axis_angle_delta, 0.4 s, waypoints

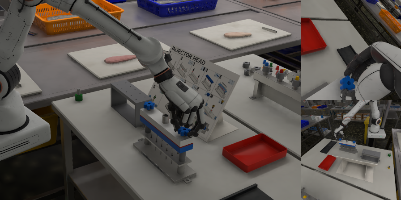R 460 -518 1047, 1 0 -100, 33 -94 0, 32, tips 22 38 177, 34 91 178, 8 91 178, -14 61 79, -31 59 72. Base. Camera -518 -1332 1811, 62 63 -46, 72 -69 4

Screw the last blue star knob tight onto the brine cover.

position: -0.1 0.0 0.0; rotation: -0.01 0.02 -1.00 18.1; gripper: 1.7; thumb: 0.1 1.5 -0.4; index: -0.2 -1.0 -0.3; middle: 0.0 -0.7 -0.3; ring: 0.0 0.0 0.0; little: 0.1 0.0 0.0
base: 0.0 0.0 0.0
